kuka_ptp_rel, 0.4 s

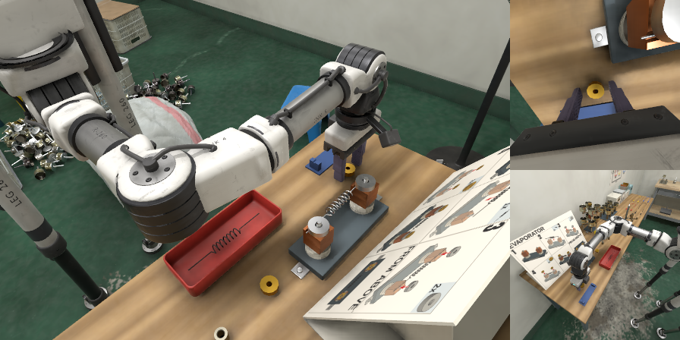R joints 16 93 -88 98 93 -91 92, 675 292 17, 0 1 -100, -16 -99 -1, 50. Torso joints 531. Camera 870 -199 527, -48 53 -70, 80 60 -10

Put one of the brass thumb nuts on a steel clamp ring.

GRIP(17.6)
